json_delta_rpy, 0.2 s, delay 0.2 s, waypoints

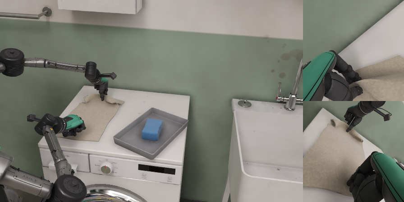R 469 61 16, 31 16 -94, 83 44 34, 0, tips 21 43 80, 18 42 123, 6 44 74, -10 40 66, -23 39 60. L 721 282 19, 2 1 -100, -73 -69 -2, 2, tips 16 -26 124, 23 -44 124, 6 -42 123, -10 -43 56, -22 -42 51. Camera 83 -991 788, 52 70 -49, 81 -58 3

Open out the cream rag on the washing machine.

{"right": {"position": {"x": 1.5, "y": -0.2, "z": -2.0}, "rotation": {"roll": -0.1, "pitch": 0.0, "yaw": 0.0}, "thumb": {"thumb_x": 1.1, "thumb_y": 1.8, "thumb_z": 0.6}, "index": {"index_x": 0.0, "index_y": 0.0, "index_z": -1.1}, "middle": {"middle_x": 0.1, "middle_y": -0.2, "middle_z": 0.4}, "ring": {"ring_x": 0.0, "ring_y": -0.1, "ring_z": 0.3}, "little": {"little_x": 0.3, "little_y": -0.2, "little_z": 0.6}}, "left": {"position": {"x": 2.4, "y": 3.3, "z": -2.0}, "rotation": {"roll": 0.2, "pitch": 0.0, "yaw": 0.0}, "grip": 0.46, "thumb": {"thumb_x": -0.9, "thumb_y": 19.8, "thumb_z": 1.2}, "index": {"index_x": 2.2, "index_y": -43.4, "index_z": 4.1}, "middle": {"middle_x": 0.8, "middle_y": -44.6, "middle_z": 4.2}, "ring": {"ring_x": 0.0, "ring_y": 2.2, "ring_z": 5.2}, "little": {"little_x": 0.9, "little_y": 3.2, "little_z": 6.1}}}
